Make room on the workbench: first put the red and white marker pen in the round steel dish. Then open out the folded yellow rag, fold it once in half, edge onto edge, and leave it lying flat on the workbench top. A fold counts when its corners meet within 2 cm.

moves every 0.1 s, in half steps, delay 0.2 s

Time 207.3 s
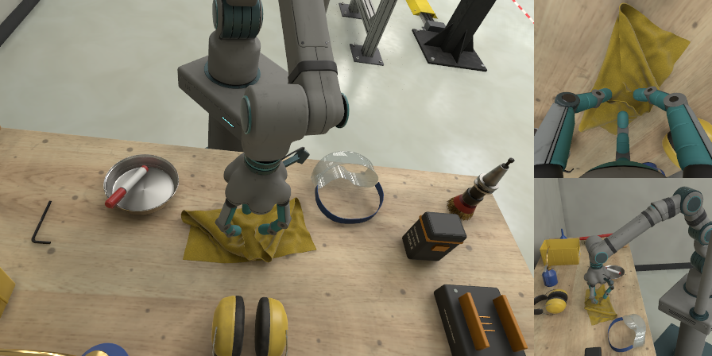C551 R515651341500600497515497401049t500465679i530517679m470517679e508537441

hold
R500498500
hold
hold
R500500502502506500500t500505500i495497500m505497500
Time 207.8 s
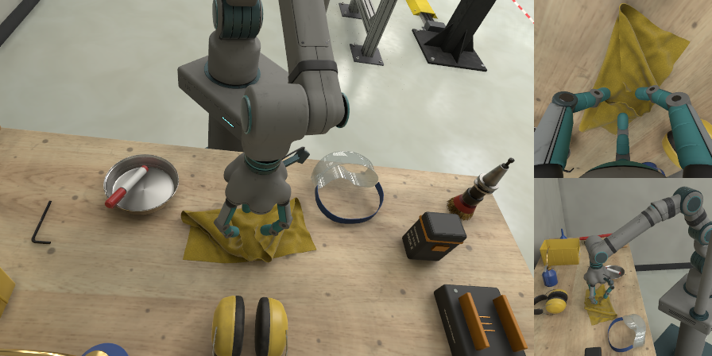C551 R515651341500600497515497401051t500464679i531518679m469518679e508537440

R498500504502512500500
R497498506504520498500t500505500i495497500m505497500
R497496510508528497500t500505500i495498500m505498500
R497496510510532497500t500506498i492496497m508496497
R495498510508530497500t500503500i498499500m502499500
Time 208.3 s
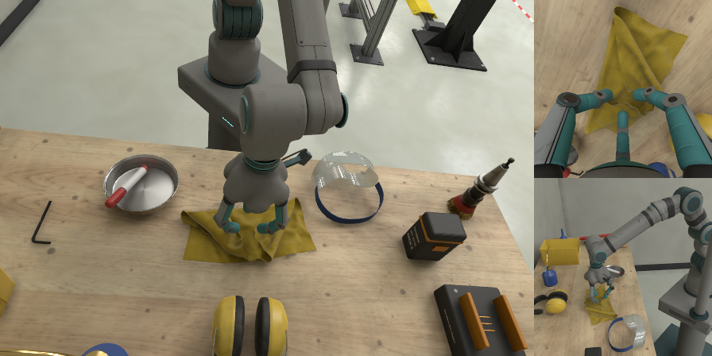C551 R514651343501600502497502400038t500471679i525514679m475514679e508537440

R495498508506522498500t500506498i491495496m509495496
R498498506504514500500t500499501i502501501m498501501
R500498502502508500500
hold
hold
